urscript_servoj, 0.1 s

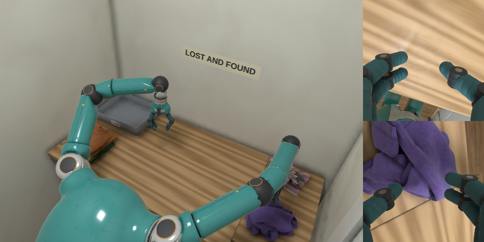R joints 130 65 -107 44 111 -115 -173, 554 -437 912, -46 -11 -88, -89 12 45, 53, tips 0 -36 145, 12 34 147, -12 35 147. L joints 145 64 -86 90 -63 99 -5, 517 139 1022, 0 0 -100, 44 -90 0, 40, tips 0 29 146, 12 -28 147, -12 -28 147. Torso joints 335. Base. Camera -280 -504 1885, 65 43 -63, 58 -82 4
servoj([2.2624, 1.1373, -1.8666, 0.7721, 1.9365, -2.0105, -3.0143]) # right
rq_move(147) # right
set_thumb([0.000, -0.036, 0.145]) # right
set_index([0.012, 0.034, 0.147]) # right
set_middle([-0.012, 0.035, 0.147]) # right
servoj([2.5315, 1.1098, -1.4989, 1.5744, -1.0975, 1.7302, -0.0874]) # left
rq_move(175) # left
set_thumb([0.000, 0.029, 0.146]) # left
set_index([0.012, -0.028, 0.147]) # left
set_middle([-0.012, -0.028, 0.147]) # left
set_torso([0.335])
set_base([0.000, 0.000, 0.0000])

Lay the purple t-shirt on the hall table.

servoj([2.2592, 1.1396, -1.8615, 0.7704, 1.9424, -2.0063, -3.0078]) # right
rq_move(153) # right
set_thumb([0.000, -0.034, 0.145]) # right
set_index([0.012, 0.032, 0.147]) # right
set_middle([-0.012, 0.033, 0.147]) # right
set_index([0.012, -0.027, 0.147]) # left
set_middle([-0.012, -0.027, 0.147]) # left
set_base([0.000, 0.000, 0.0001])
